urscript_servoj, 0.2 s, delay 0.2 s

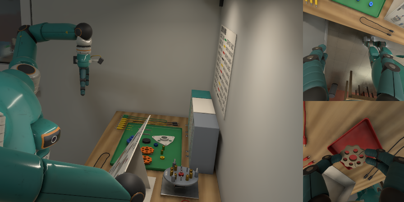R joints 97 101 -103 113 -81 64 -6, 379 -426 86, 1 3 -100, -83 -56 -3, 52, tips 0 -35 133, 12 32 132, -12 35 133. L joints 86 123 -50 132 -55 96 -53, 253 376 299, 0 0 -100, 0 -100 0, 126, tips 0 75 145, 12 -74 147, -12 -74 147. Torso joints 469. Base. Camera 317 -981 691, 16 94 -31, 99 -15 7
servoj([1.6900, 1.7608, -1.8016, 1.9778, -1.4110, 1.1091, -0.1074]) # right
rq_move(151) # right
set_thumb([0.000, -0.035, 0.133]) # right
set_index([0.012, 0.032, 0.132]) # right
set_middle([-0.012, 0.035, 0.133]) # right
servoj([1.5076, 2.1427, -0.8694, 2.3064, -0.9670, 1.6764, -0.9237]) # left
rq_move(0) # left
set_thumb([0.000, 0.075, 0.145]) # left
set_index([0.012, -0.074, 0.147]) # left
set_middle([-0.012, -0.074, 0.147]) # left
set_torso([0.469])
set_base([0.000, 0.000, 0.0000])

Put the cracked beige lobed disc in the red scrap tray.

servoj([1.5709, 1.6943, -1.8403, 1.9636, -1.4865, 0.9599, -0.0752]) # right
rq_move(182) # right
set_thumb([0.000, -0.028, 0.131]) # right
set_index([0.012, 0.029, 0.132]) # right
set_middle([-0.012, 0.028, 0.131]) # right
servoj([1.5080, 2.1442, -0.8693, 2.3073, -0.9666, 1.6762, -0.9242]) # left
